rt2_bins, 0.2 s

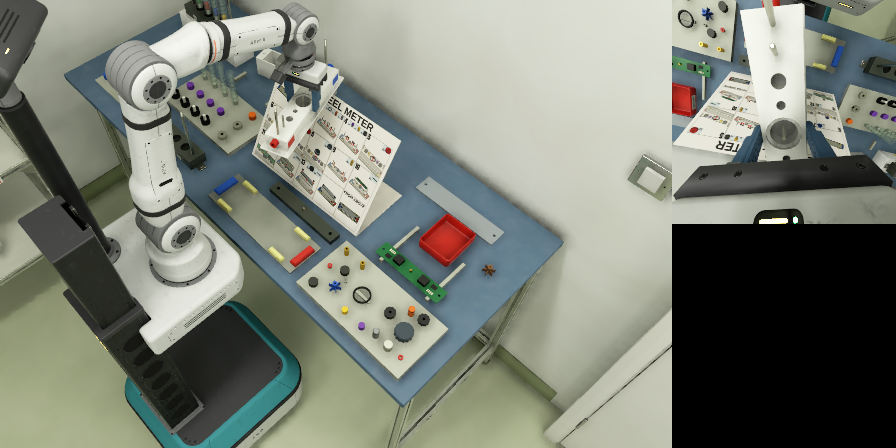R 477 0 314, 1 0 -100, -34 94 0, 58. Base. Camera -207 -819 1356, 39 40 -83, 72 -69 0

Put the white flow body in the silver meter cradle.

0 112 128 125 127 129 157 148 128 128 128
